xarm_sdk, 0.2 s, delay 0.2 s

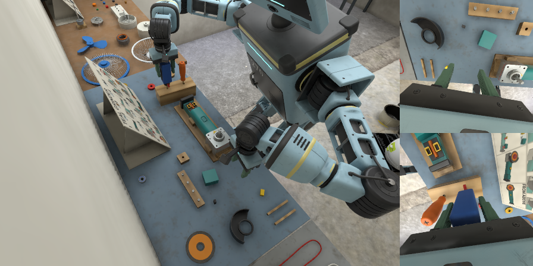R 455 -244 171, -1 -1 -100, 100 4 -1, 57. L 375 301 166, 0 0 -100, 1 -100 0, 56. Base. Camera 660 586 861, -25 -54 -81, -92 39 3
right.set_servo_cartesian([455.4, -244.0, 170.8, -179.5, 0.3, 92.0])
right.set_gripper_position(437)
left.set_servo_cartesian([374.8, 301.2, 166.4, 179.8, 0.1, 0.4])
left.set_gripper_position(432)
base.move(0.0, 0.0, 0.0)

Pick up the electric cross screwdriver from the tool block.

right.set_servo_cartesian([455.9, -244.0, 164.2, -179.6, 0.3, 92.1])
